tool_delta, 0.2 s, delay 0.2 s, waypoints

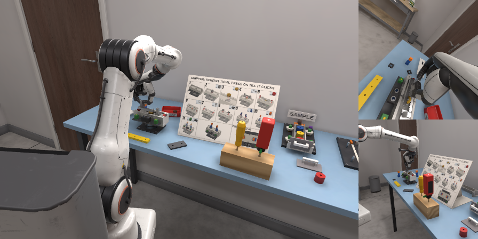R -179 449 1037, -7 100 5, -86 -8 50, 0, tips 24 51 154, 26 78 157, 9 64 89, -14 61 80, -31 59 72. Base. Camera 1391, 1 46 89, 100 -2 0

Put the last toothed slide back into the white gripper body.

R499500507508500502501t501512495i502490494m500499500r500500500l501500500 B500499500
